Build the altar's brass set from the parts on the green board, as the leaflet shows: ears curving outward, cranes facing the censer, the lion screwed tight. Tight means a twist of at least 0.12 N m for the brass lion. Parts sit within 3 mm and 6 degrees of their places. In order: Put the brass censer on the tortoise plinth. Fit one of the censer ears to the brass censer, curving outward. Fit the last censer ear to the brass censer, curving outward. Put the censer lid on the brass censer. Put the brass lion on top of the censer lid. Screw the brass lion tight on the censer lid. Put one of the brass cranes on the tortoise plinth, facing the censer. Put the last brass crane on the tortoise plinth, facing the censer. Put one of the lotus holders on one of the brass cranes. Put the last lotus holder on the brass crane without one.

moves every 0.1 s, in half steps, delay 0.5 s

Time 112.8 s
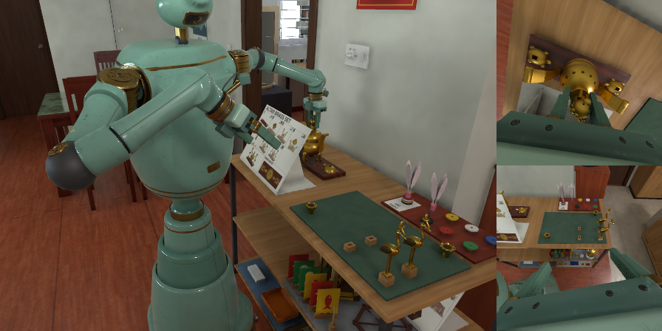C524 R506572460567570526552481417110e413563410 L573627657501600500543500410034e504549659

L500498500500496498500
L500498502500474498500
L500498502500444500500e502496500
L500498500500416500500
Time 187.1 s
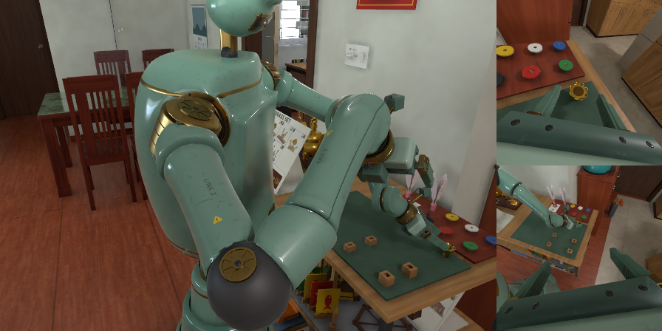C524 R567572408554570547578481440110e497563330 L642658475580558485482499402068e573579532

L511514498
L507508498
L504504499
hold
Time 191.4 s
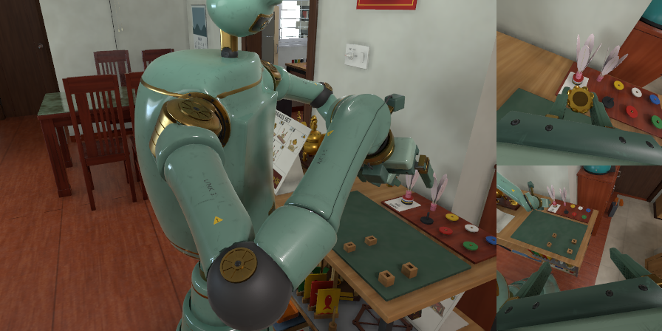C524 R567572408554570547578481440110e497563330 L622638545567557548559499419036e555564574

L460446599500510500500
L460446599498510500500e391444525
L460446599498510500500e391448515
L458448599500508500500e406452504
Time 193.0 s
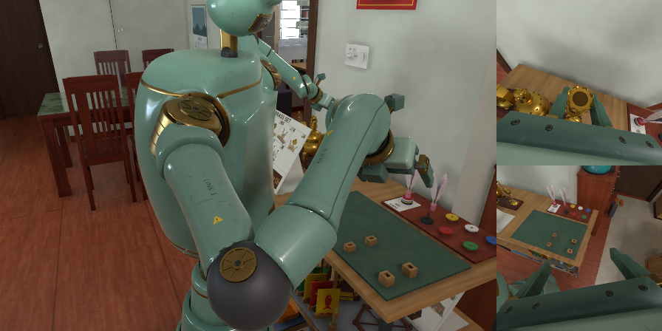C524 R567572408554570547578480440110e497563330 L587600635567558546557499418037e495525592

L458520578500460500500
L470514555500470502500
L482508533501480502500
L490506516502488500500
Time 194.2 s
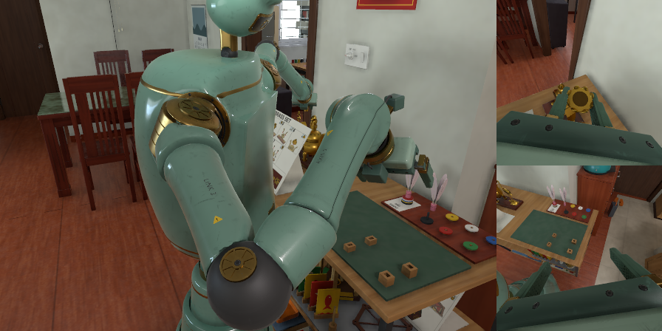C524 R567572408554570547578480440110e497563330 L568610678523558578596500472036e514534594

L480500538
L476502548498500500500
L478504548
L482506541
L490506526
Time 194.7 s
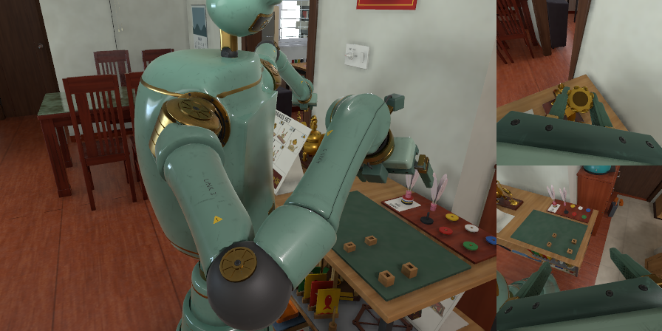C524 R567572408554570547578480440110e497563330 L567610679523558578596500472036e515535594

L495504513
hold
hold
hold
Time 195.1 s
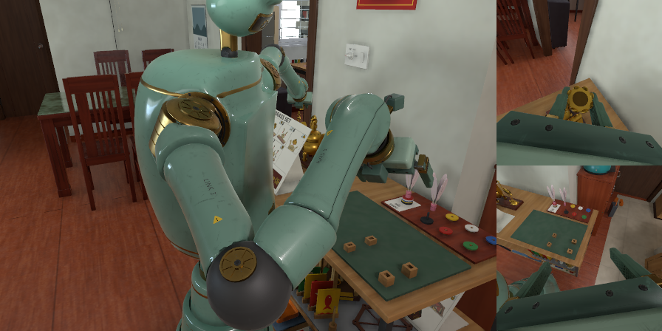C524 R567572408554570547578480440110e497563330 L562611689523559577596499472037e522540593

L500500500
L500502500
L500506500502500499500
L500508500
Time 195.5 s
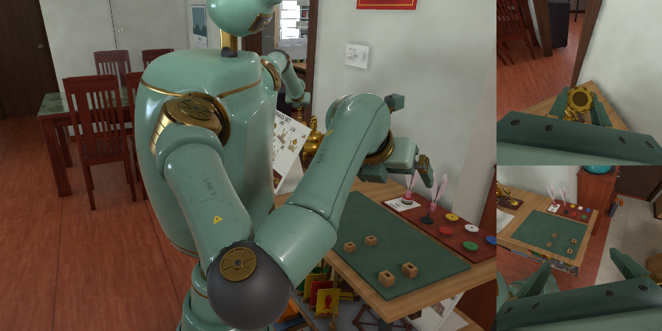C524 R567572408554570547578481440110e497563330 L561612692523559578596500472037e523542592

L500510498
L500508500
L498508500
L498508500
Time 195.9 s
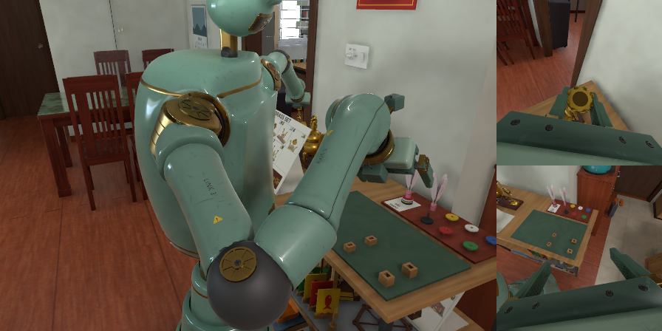C524 R567572408554570547578480440110e497563330 L561613692523558578596499472037e524543592

L500510500
L500510500
L500508498
L500506500
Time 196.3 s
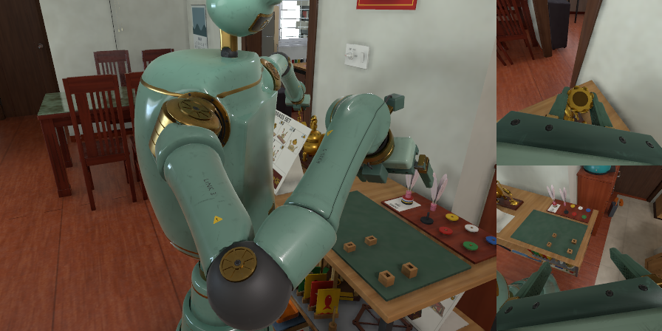C524 R567572408554570547578480440110e497563330 L561615692523558578596499472037e524545592

L498506500
hold
hold
hold
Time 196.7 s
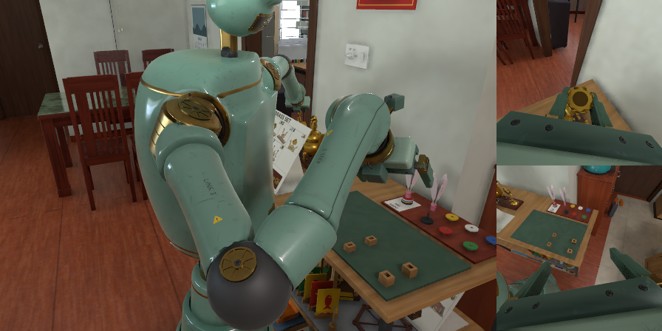C524 R567572408554570547578481440110e497563330 L561617692523558578596499472037e526547592

L502502500498500500524
hold
L500500500
hold
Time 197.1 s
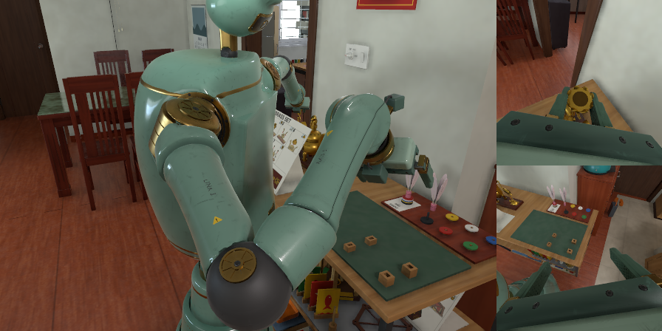C524 R567572408554570547578481440110e497563330 L561618692523558578596499472037e526548592

hold
hold
hold
hold
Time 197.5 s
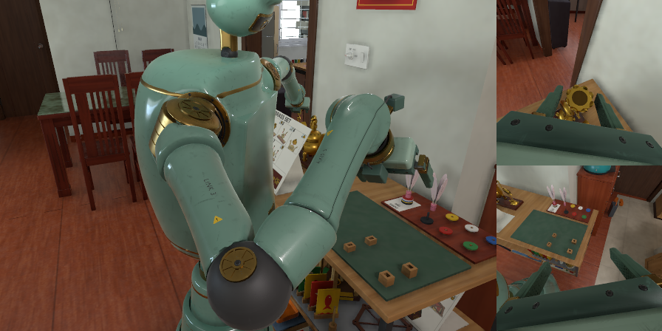C524 R567572408554570547578481440110e497563330 L561618692523558578596499472061e526548592

L497494495
L495486488
L492476482
L492468475
L495458470
L499448463500498500500
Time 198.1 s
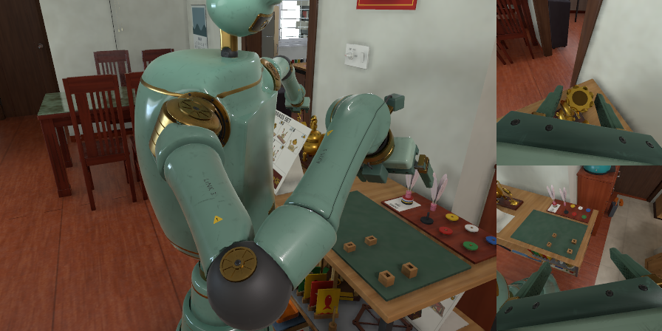C524 R567572408554570547578480440110e497563330 L561618692523558578596499472061e526548592

L508440457498494500500
L518434453498492501500
L529438447496488501500
L539444440494484501500
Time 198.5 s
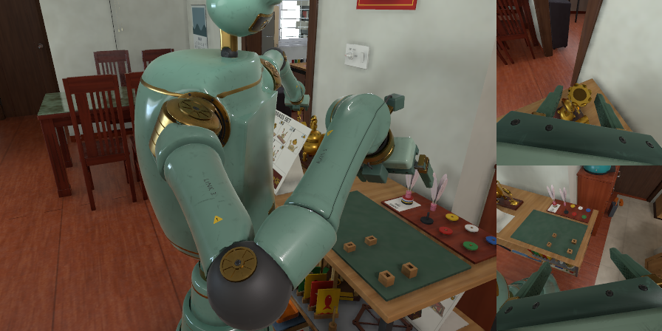C524 R567572408554570547578480440110e497563330 L560612688523558578596499472061e516536594

L546454431494482501500
L551462424494480501500
L554470420494478501500
L555474419494478501500e529510501
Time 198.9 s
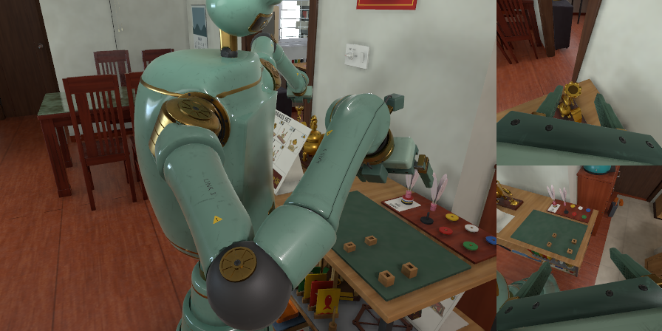C524 R567572408554570547577480440110e497563330 L562599678519559579597499477061e510524592

L557476417493478502500e534520502
L557476417494478501500e543526502
L555476417492478500500e547532501
L555478419492478500500e553544501
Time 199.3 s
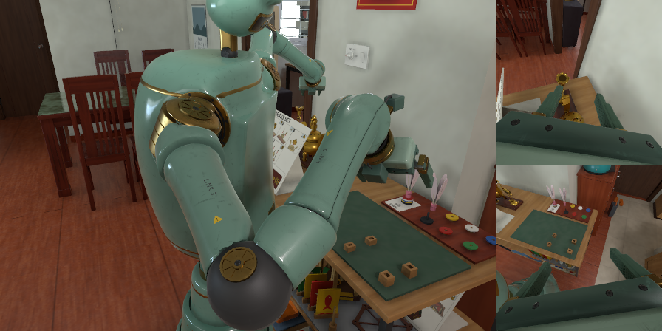C524 R567572408554570547577480440110e497563330 L572589662508562578600499491061e513519590

L549480425494480501500e553558501
L540486438496482501500
L527492457496488501500
L514498475496492499500
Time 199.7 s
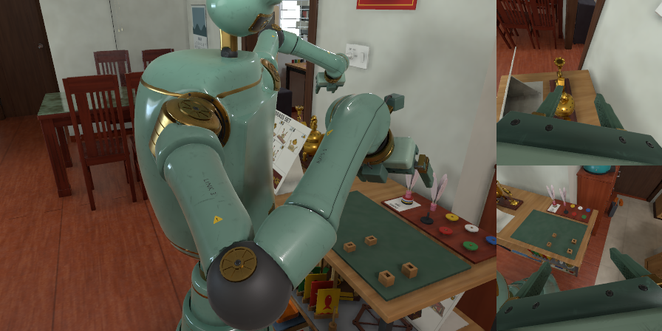C524 R567572408554570547577480440110e497563330 L584582644495565576600499507061e520524590

L505500487
L504500493500498502500
hold
L500502498
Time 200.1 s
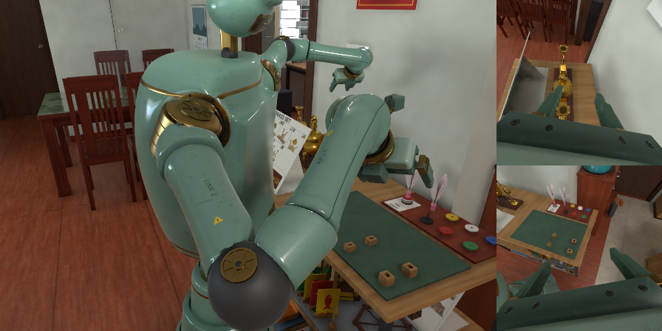C524 R567572408554570547577480440110e497563330 L593578631486568572598500519061e529533590

hold
hold
L492502506499506498500
L486504517495516497500
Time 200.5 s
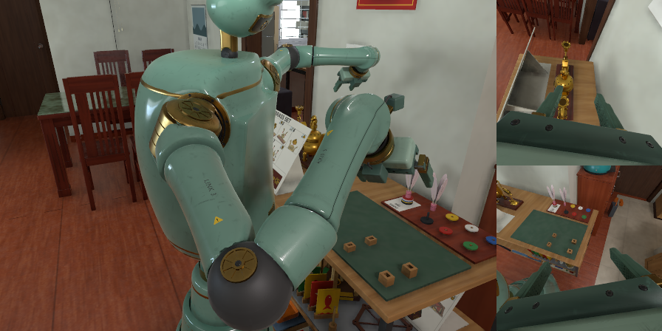C524 R567572408554570547578480440110e497563330 L596577627484569571597500523061e532539590

L473506528492528498500
L462510538488536499500
L451516548484544500500
L446522553482550500500
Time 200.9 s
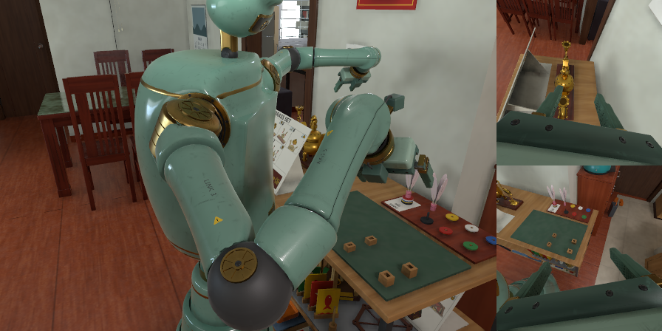C524 R567572408554570547578481440110e497563330 L596577627484569571597500522061e531537590

L447528549484548500500
L455536541487544501500
L466546531489536502500
L472552524491528502500
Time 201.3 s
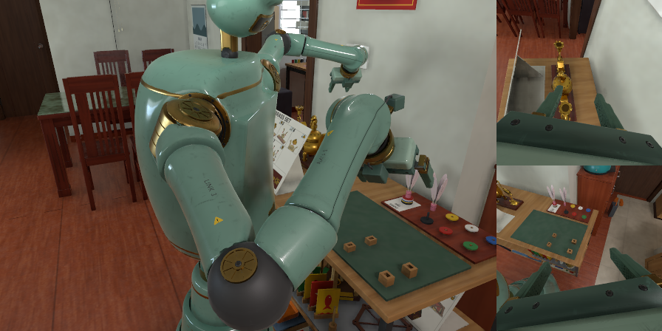C524 R567572408554570547578481440110e497563330 L591579633497572569600500504061e521524590

L476556521493522502500
L479560520495518503500
L480562516495518503500
L480560516495518503500
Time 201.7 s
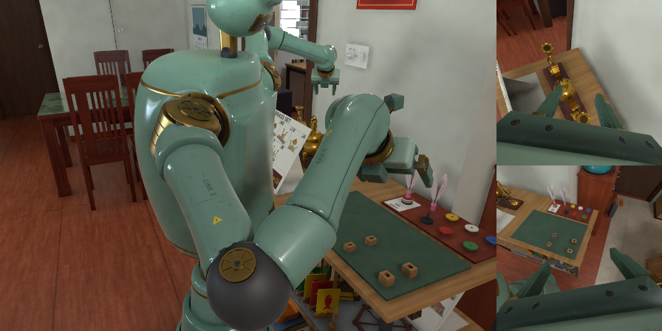C524 R566572408554570547578481440110e497563330 L579587644521580556594499466061e502520591

L482552514495516503500
L485542513495514503500
L487530509498510501500
L493518504500506502500
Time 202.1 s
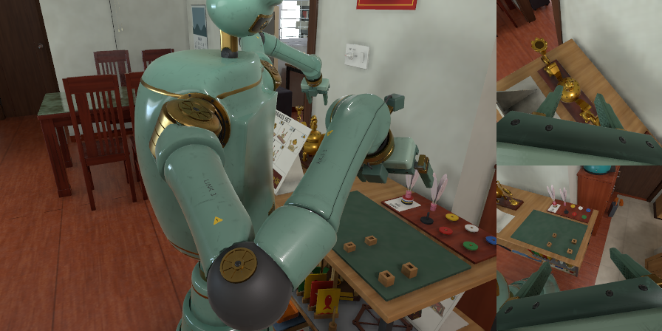C524 R567572408554570547578481440110e497563330 L575598648527583549588499453061e500523592

L496510501
L496504499500502500500
L498500500
hold
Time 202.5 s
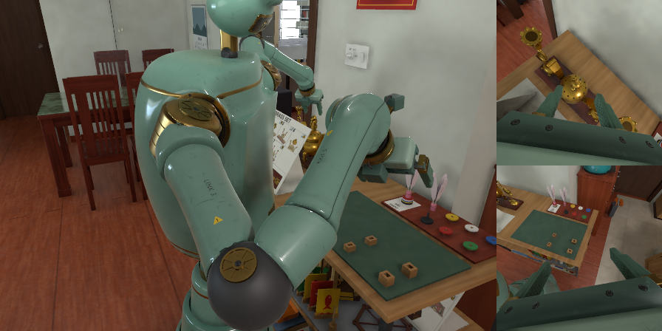C524 R567572408554570547578481440110e497563330 L571610652531585542582499442061e500529593

L500500500
hold
hold
hold
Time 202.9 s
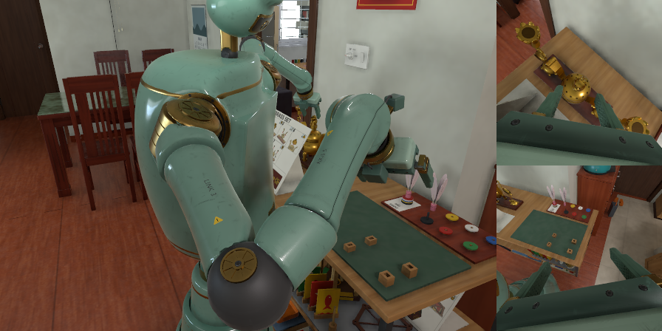C524 R567572408554570547578481440110e497563330 L570613652532585541580499440061e500530593

L501506502
L504514507
L508526510
L509534513
L509538514
L509538514
L509532513
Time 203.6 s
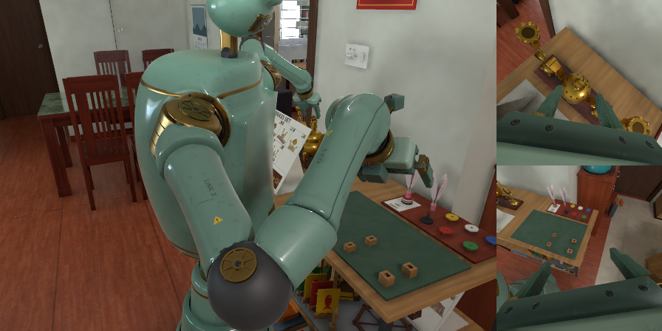C524 R567572408554570547578480440110e497563330 L570613652532586541580499440061e501530593

L508528510
L506524510
L504518509500500502500
L505512505
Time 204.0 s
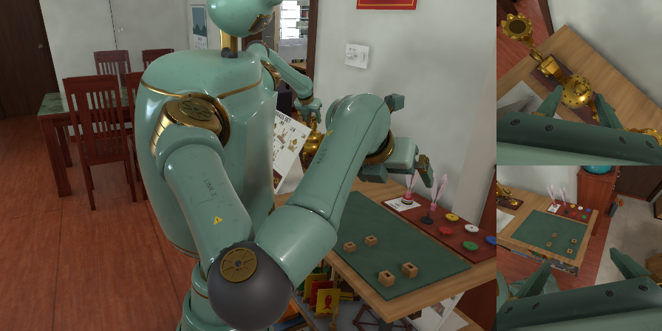C524 R567572408554570547578481440110e497563330 L572620655532586541580499440061e506535594

L503508505
hold
hold
hold
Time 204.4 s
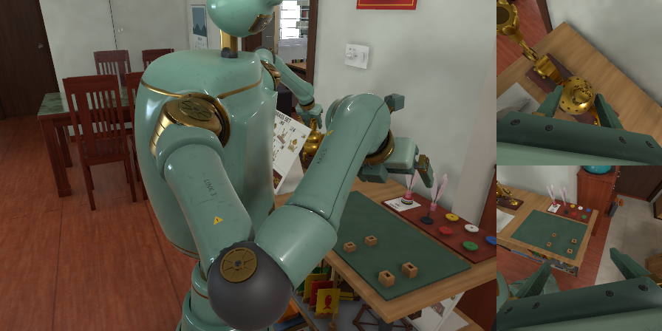C524 R567572408554570547578481440110e497563330 L574627658532586541580499440061e511540594

L500500500500500500460
L500500500500500500460
L500498500500500500460
L498498500500500500490
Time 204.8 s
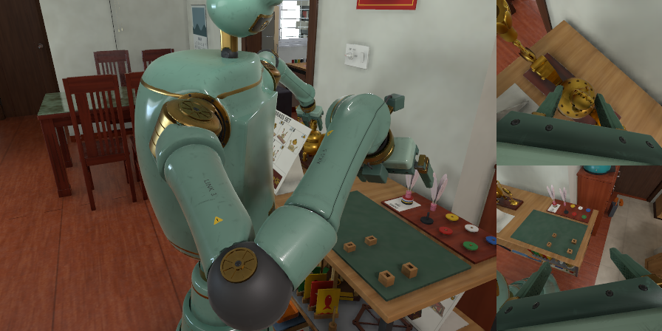C524 R567572408554570547578480440110e497563330 L575629659531586541580499440061e513542594

L498498500500500500490
L498498500500500500490
hold
hold
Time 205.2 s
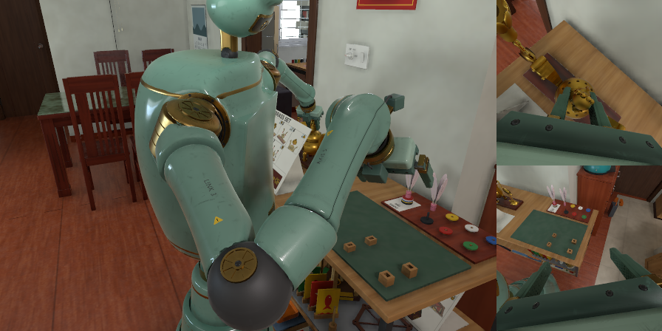C524 R567572408554570547578480440110e497563330 L575629659531586541580499440033e514542594

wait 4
L499498498
hold
hold
L499498498500506500500
L499498498500510500500
L499500498500512500500
L499500498500514500500
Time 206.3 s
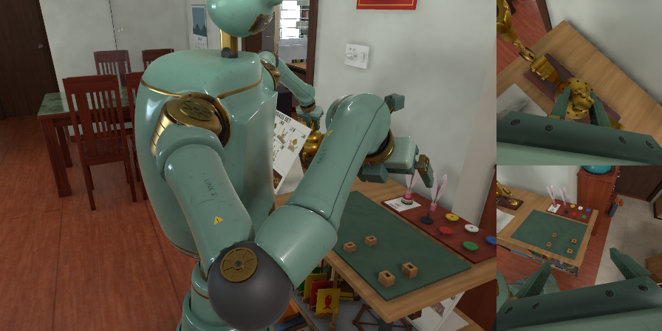C524 R567572408554570547578480440110e497563330 L575629659531586541580499440033e513542594

L498500500500512500500
L498500500500510500500
hold
hold
